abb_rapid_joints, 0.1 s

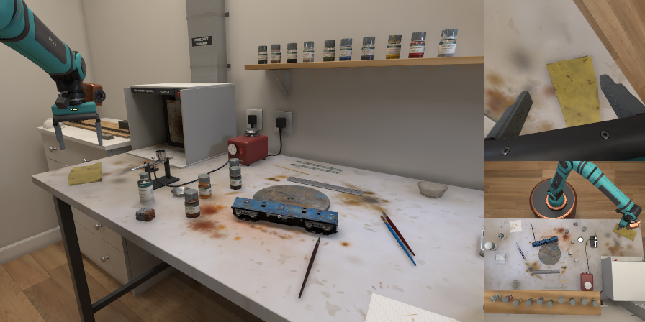R joints -8 12 93 0 74 -10, 770 94 128, 2 0 -100, -30 95 0, 92. Camera -163 -304 332, 95 -9 -29, -10 -99 -2
MoveAbsJ [-7.6,11.8,93.1,0.0,73.9,-10.0], vmax, fine, tool0;
g_MoveTo 92.2;

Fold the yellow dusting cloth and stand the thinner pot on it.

MoveAbsJ [-3.1,8.7,96.8,-0.3,71.7,-9.6], vmax, fine, tool0;
